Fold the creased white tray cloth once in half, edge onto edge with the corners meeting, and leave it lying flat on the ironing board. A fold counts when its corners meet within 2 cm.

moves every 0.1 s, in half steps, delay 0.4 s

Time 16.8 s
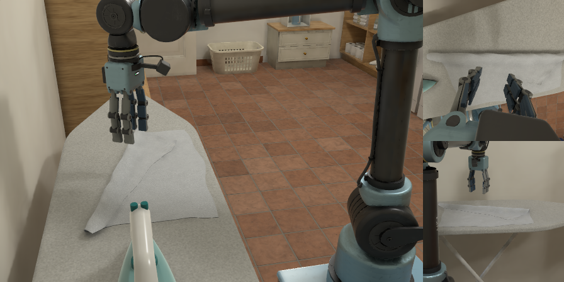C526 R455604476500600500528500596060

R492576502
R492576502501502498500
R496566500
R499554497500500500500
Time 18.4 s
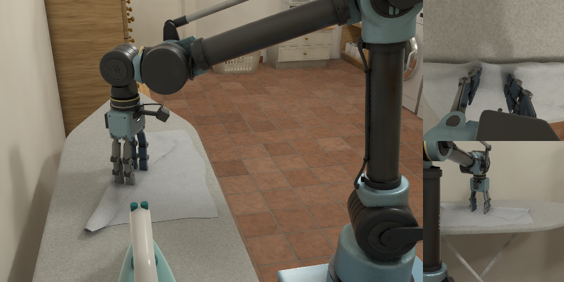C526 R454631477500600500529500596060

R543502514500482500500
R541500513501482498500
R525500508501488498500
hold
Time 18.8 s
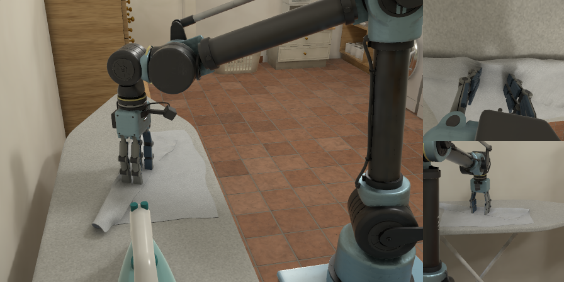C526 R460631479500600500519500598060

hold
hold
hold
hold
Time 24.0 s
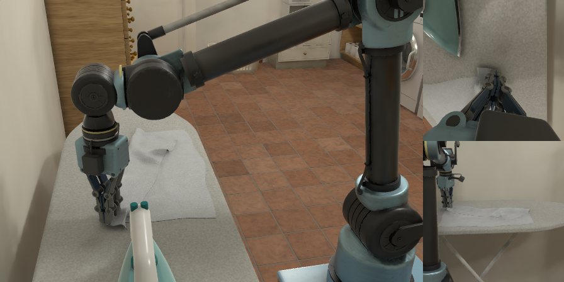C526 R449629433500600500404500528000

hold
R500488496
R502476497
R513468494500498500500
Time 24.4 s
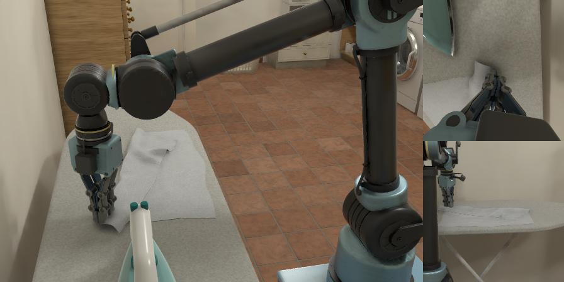C526 R447630434500600500404500528000

R529468492500492500500
R549476485500486500500
R562486484500486500500
R544494489500490500500
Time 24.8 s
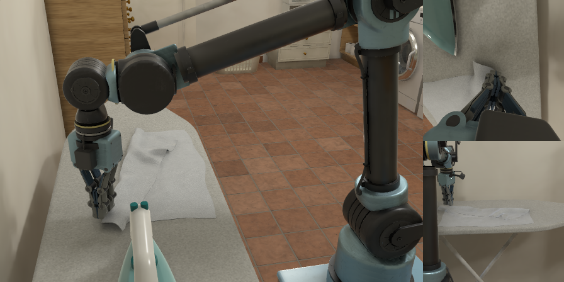C526 R448625433500600500404500528000

hold
hold
hold
hold
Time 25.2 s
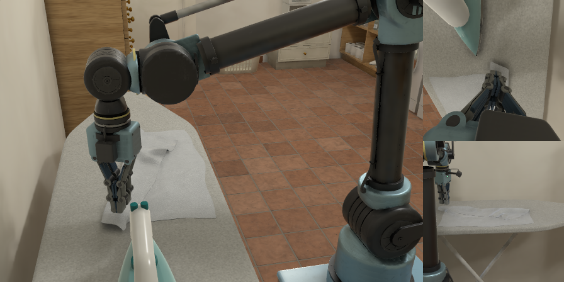C526 R458622431499600500402499519000

R507514497
R510528495
R505530496
R494526499
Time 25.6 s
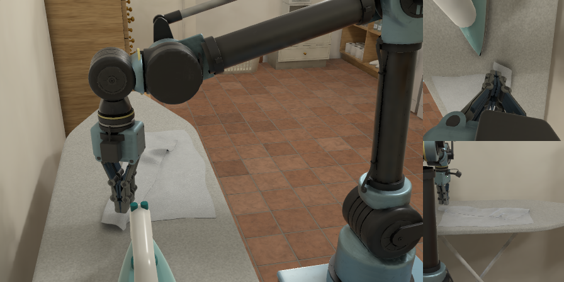C526 R459622431500600500402500519000

R491524499
R493520500
R496514500
R496510500
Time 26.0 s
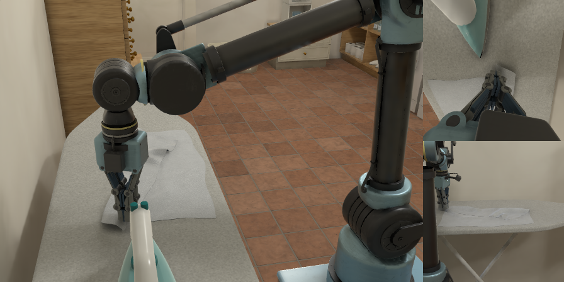C526 R459628431500600500402500519000

hold
hold
R508502498500498500500
R519502500500496500500
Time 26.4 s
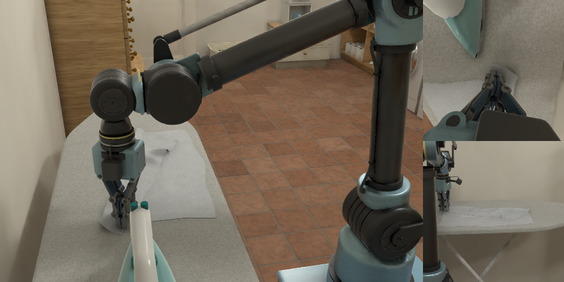C526 R458631431500600500402500519000

R529502502500494500500
R538502502500492500500
R545502504500490500500
R542502504500492500500
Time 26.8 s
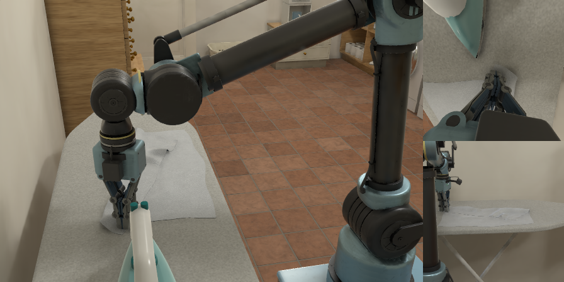C526 R460631431500600500402500517000

R527502502
R510502499501498498500
hold
hold
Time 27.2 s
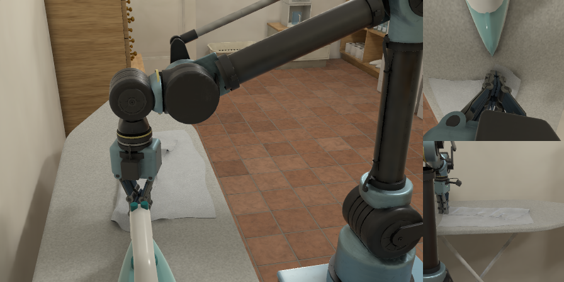C526 R468631433499600500401499511000

R501500498
R501496498
R501488498
R502476501500506500516
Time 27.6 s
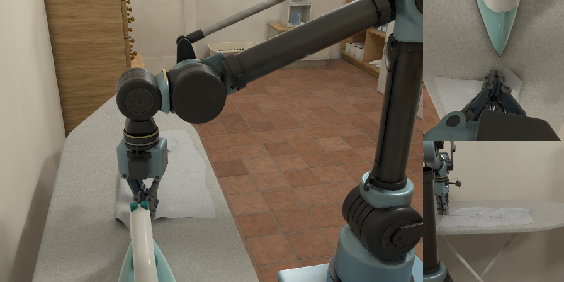C526 R469631433500600500401500510000

R499452509500530500500
R497434517500556500525
R496440518500572500500
R497460520500580500512
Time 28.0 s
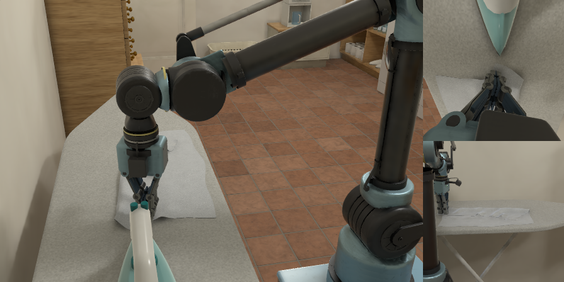C526 R469629433500600500401500512001

R500472516500582500500
R501476514502582501511
R501482514502580501500
R502488513500578500507
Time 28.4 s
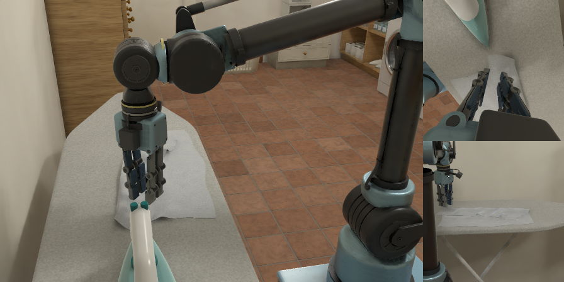C526 R468617437500600500419500558035

R503492507501566498500
R503496502501548498500
R500498500500526500500
hold
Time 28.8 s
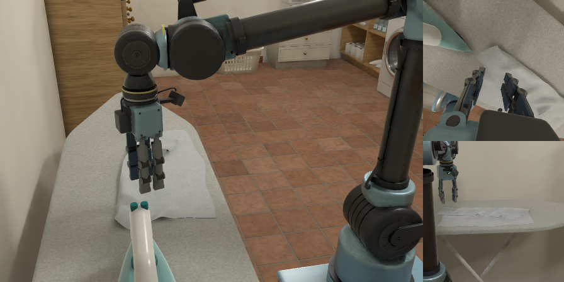C526 R468613441500600500467500594052

hold
hold
hold
R492518516500508500504
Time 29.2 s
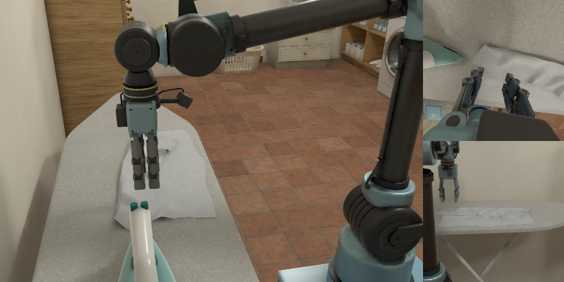C526 R469613442500600500489500599052

R483534536500516500508
R477540542500518500500
R479540539502516501500
R488544523502510501500
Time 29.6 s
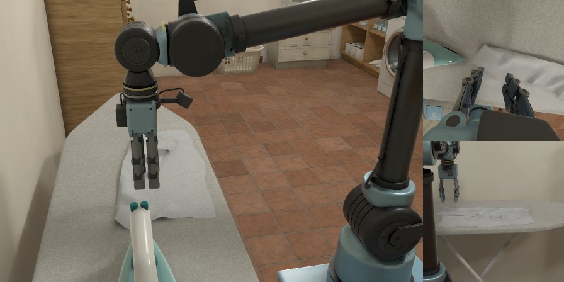C526 R468614443500600500491500600053

R496548507
R501540498
R501528498
R499516497
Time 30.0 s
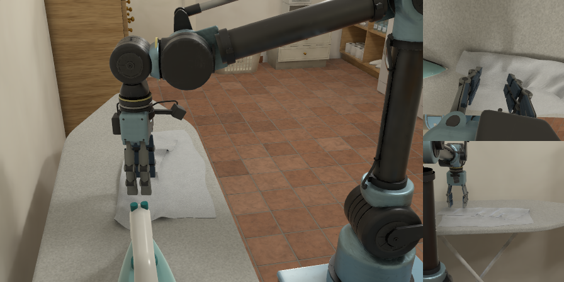C526 R464624451500600500503500600060

R499510497
hold
hold
hold
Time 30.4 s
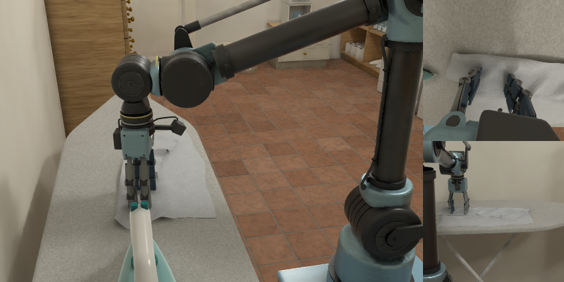C526 R464631452500600500503500600060

R510502499
R521502501500496500500
R534502506500492500500
R541502509500490500500
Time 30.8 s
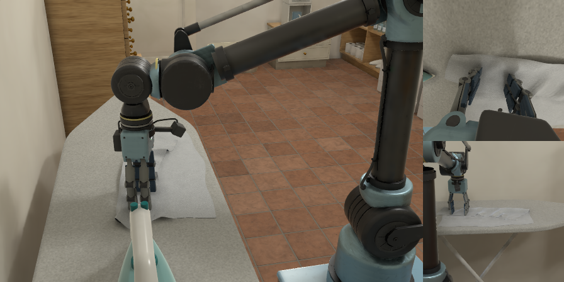C526 R464631452500600500503500600060

R546502509501490498500
R544502508501490498500
R527502505
R512502500
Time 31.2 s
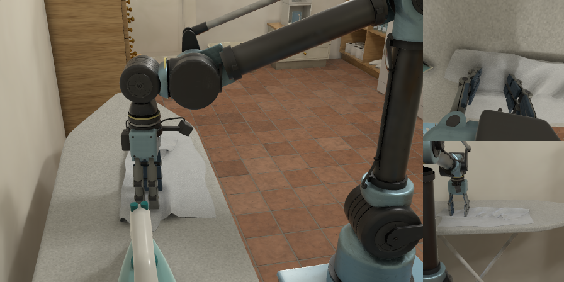C526 R470631453499600500498500600060

hold
hold
hold
R495504497
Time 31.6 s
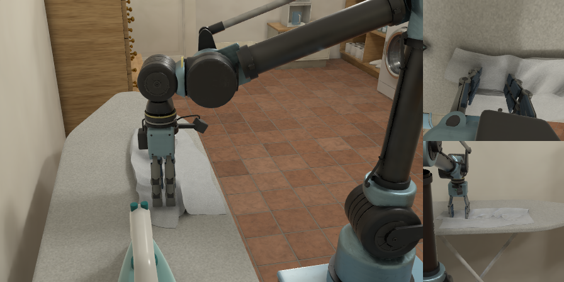C526 R475631455500600500493500600060

R487504494500502500500
R475504492500504500500
R467504489500504500500
R462504489500504500500
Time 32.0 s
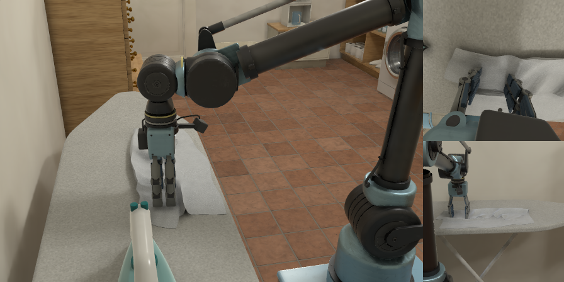C526 R475631454500600500493500600060

R462504489499506502500
R469504490
R476504493500504500500
R486504496
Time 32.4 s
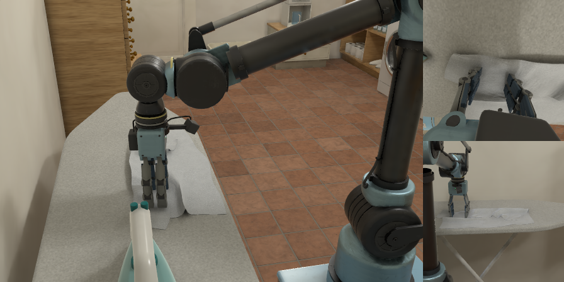C526 R468631453501600500497500600060

hold
hold
R498502496501500503500
R498498496
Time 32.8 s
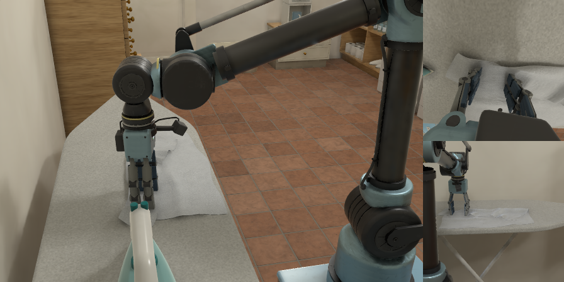C526 R464631452501600500500500600060

R499494497
R499488497
R499476497
R503466495500498500496
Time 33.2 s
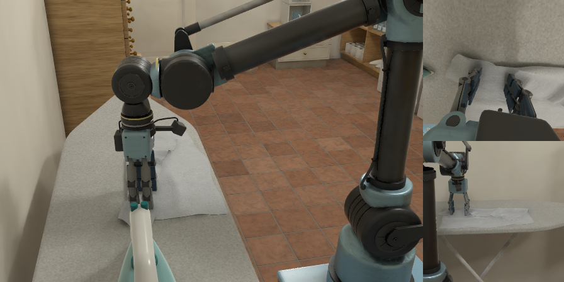C526 R464631452500600500500500600060

R519464481
R533468464500496500492
R545480453500496500500
R545492453500496500500
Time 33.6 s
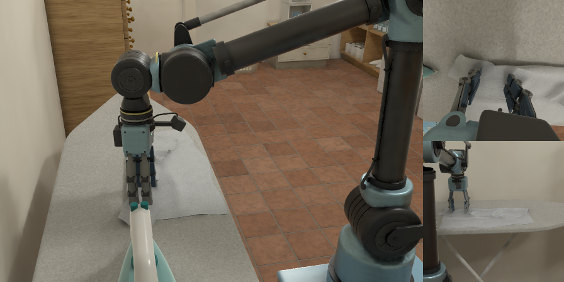C526 R464626452500600500499500600060

R529500468
hold
hold
hold
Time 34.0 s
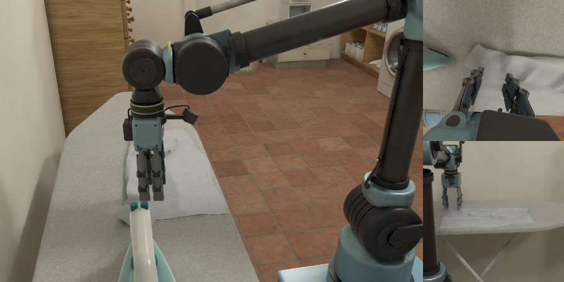C526 R473622443500600500496499600052

hold
hold
hold
hold
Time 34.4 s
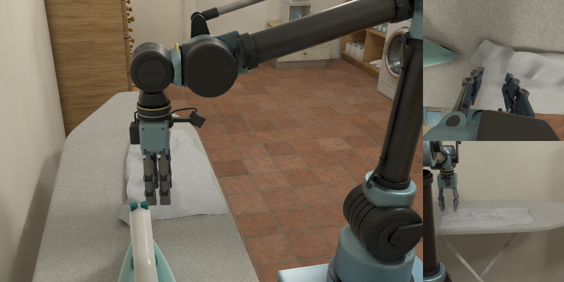C526 R474622442500600500496500600052

R502520501500498500500
R502540504500496500500
R501538503
R501526498
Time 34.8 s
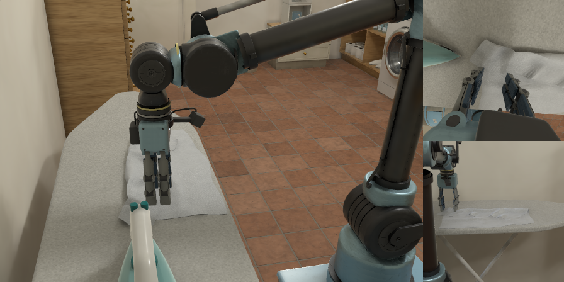C526 R474622442500600500496500600052

R501518498
R501512498
hold
hold
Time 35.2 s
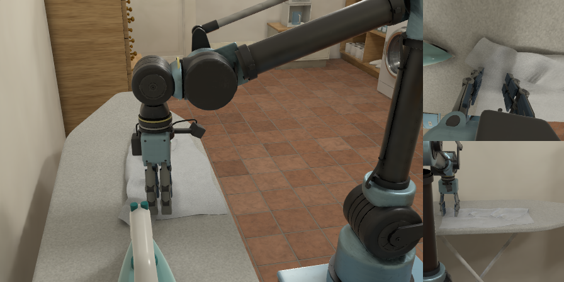C526 R474630443500600500494500600052

hold
R500504493500500500490
R500504488500500500490
R502504485501500498490
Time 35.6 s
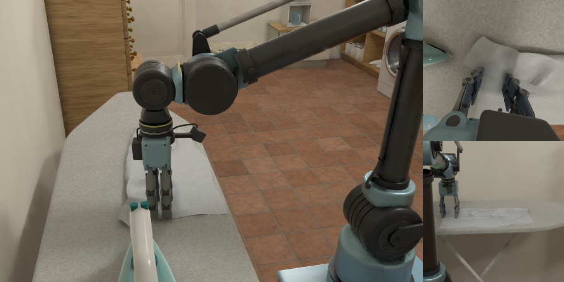C526 R474631443500600500494500600052

R502504485501500498490
R500504484500500500490
R502504485498500499490
R502504485499500497490
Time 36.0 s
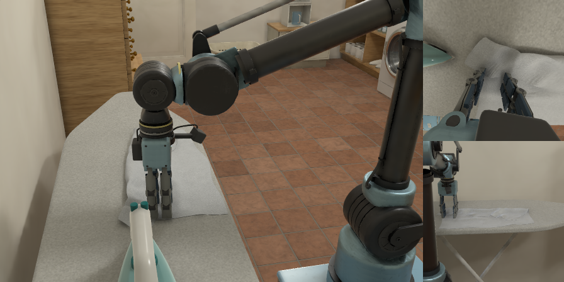C526 R474631441500600500494500600041

R502502485501500498490
R500502484500500500490
R500502484500498500492
R502498489498498499494
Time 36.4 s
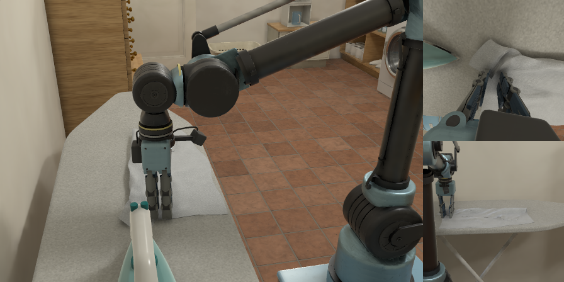C526 R475631439500600500495500600022

R500494496498500499500
R501490498500500500495
R499488497
R499490497
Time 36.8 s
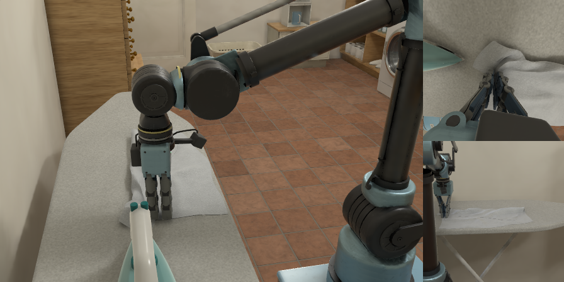C526 R475631436500600500494500600004

hold
hold
R501500498
R504500498
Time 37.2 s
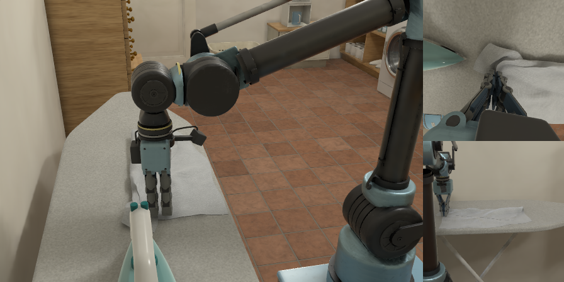C526 R475629436500600500494500600003

R515496502500498500500
R529492506500494500500
R548490510500488500500
R559490515500486500500
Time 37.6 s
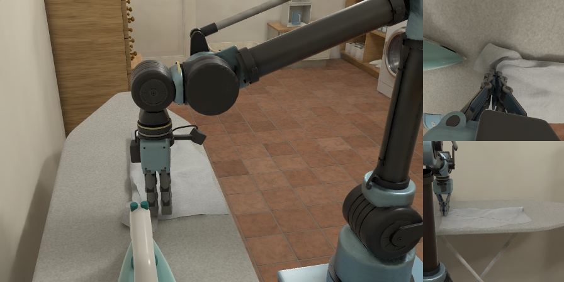C526 R475629436500600500494500600003

R564494518500484500500
R561498519501486498500
R538500511501492498500
hold
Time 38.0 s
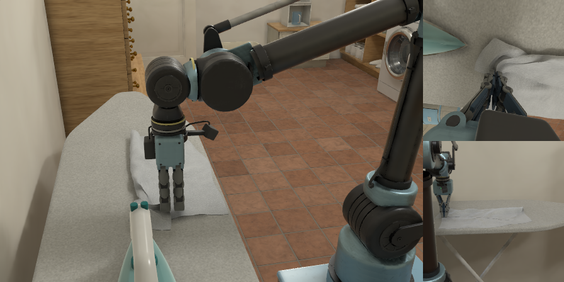C526 R484627439500600500486500599003

hold
hold
R514498511500496500500
R531498526500492500500
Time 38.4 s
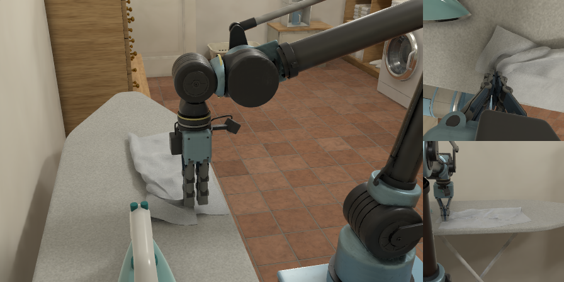C526 R493627442500600500480500598003

R540498534500490500500
R542500535502488501500
R540502534502488501500
R537506532502490501500
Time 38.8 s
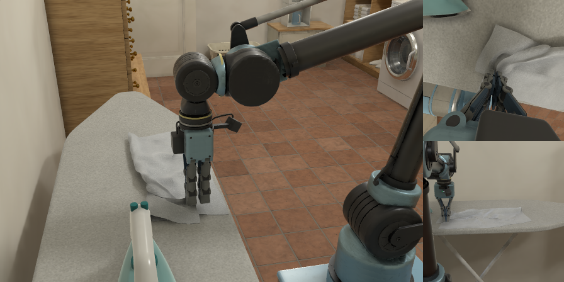C526 R496627445500600499477501597003

R529508525501494498500
R522506518501496498500
R512504507
hold
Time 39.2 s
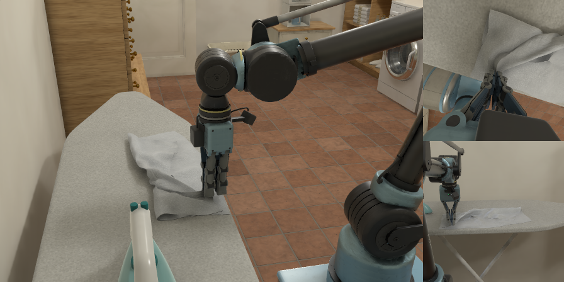C526 R504628453499600499469500595003

hold
hold
hold
R499506497500506500500
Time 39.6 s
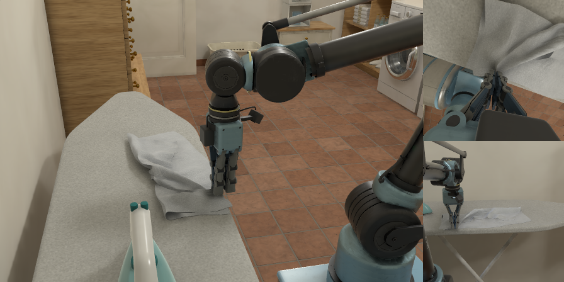C526 R507629456500600500467500594003

R497514498500510500511
R497512498500510500500
R498504496500510500524
hold
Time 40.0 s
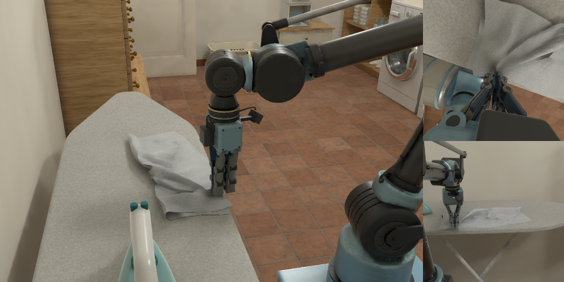C526 R507629456500600500469500595003

R499502497500502500518
hold
hold
hold
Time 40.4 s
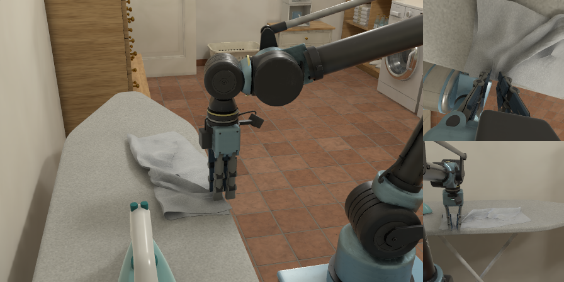C526 R507631456500600500475500597026

R501502498501500498514
hold
hold
hold
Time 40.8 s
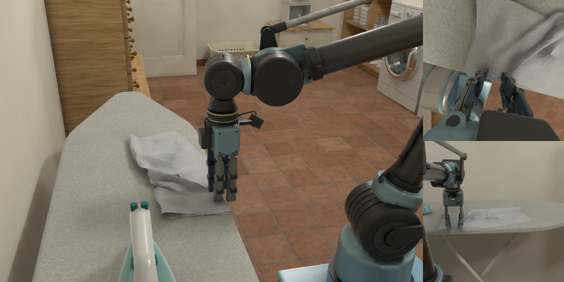C526 R506631456500600499476500597040

R499500497500500500497
hold
R502500497500500500496
hold
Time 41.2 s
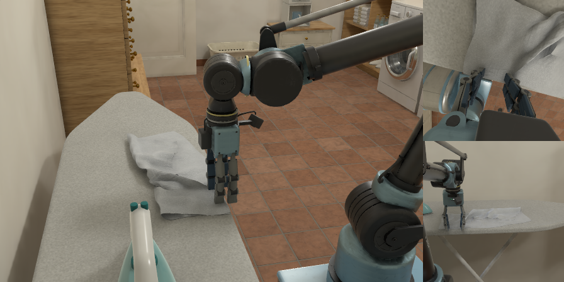C526 R506631456500600500476500597055

hold
R499502497
hold
hold
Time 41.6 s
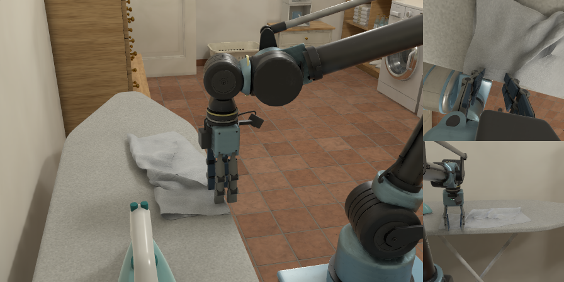C526 R507631456500600499476500597052

hold
hold
hold
hold
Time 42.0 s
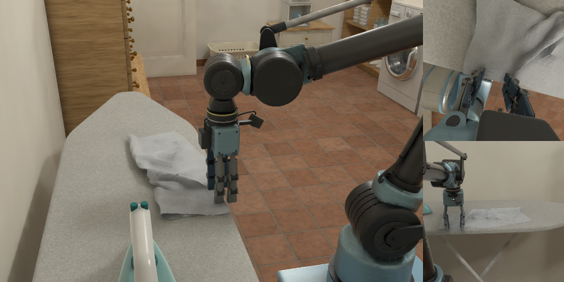C526 R506631456500600500476500597052

hold
hold
hold
hold
